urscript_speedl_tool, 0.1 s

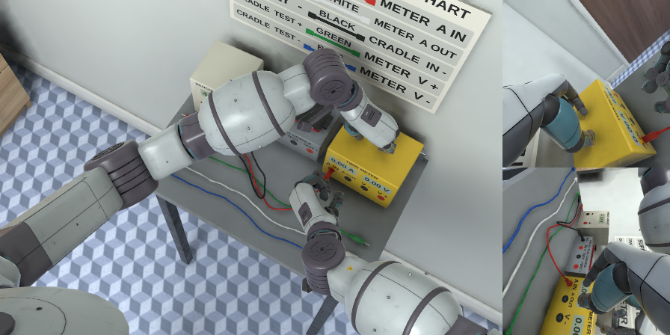R 179 1178 482, 57 58 58, -68 -6 73, 6, tips 21 40 153, 24 77 154, 9 54 93. L 268 1145 589, 14 96 23, -87 1 49, 18, tips 21 -32 152, 22 -88 154, 9 -54 90. Base. Camera 1290, 0 91 42, 100 0 0

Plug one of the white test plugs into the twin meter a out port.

speedl(in_tool([0.020, -0.064, -0.016, 0.34, -0.05, 0.29]), a=5) # right
rq_move(243) # right
set_thumb([0.000, 0.000, 0.000]) # right
set_index([0.000, 0.000, 0.000]) # right
set_middle([0.000, 0.000, 0.000]) # right
speedl(in_tool([0.000, 0.000, 0.000, 0.00, 0.00, 0.00]), a=5) # left
rq_move(203) # left
set_thumb([0.000, 0.000, 0.000]) # left
set_index([0.000, 0.000, 0.000]) # left
set_middle([0.000, 0.000, 0.000]) # left
set_base([0.000, 0.000, 0.00])
